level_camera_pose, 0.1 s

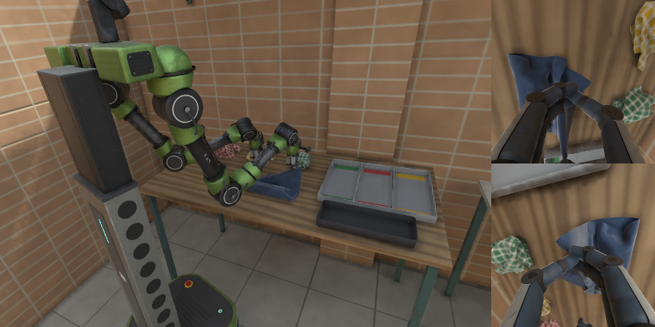R 181 648 1162, 7 98 16, -48 17 -86, 0, tips 0 0 140, 12 3 144, -12 3 144. L 15 648 1254, 7 99 15, 48 -17 86, 0, tips 0 0 142, 12 -1 145, -12 -1 145. Base. Camera 771, -4 47 88, 100 8 0
R545662541507598516452517414000t500500500i500500500m500500500 L504662564507599515548483586000t500500500i500500500m500500500 B500500500

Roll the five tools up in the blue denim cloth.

R546663541t500513493i500487494m500488494 L504662563507599514548484586000t500491495i500509495m500509495
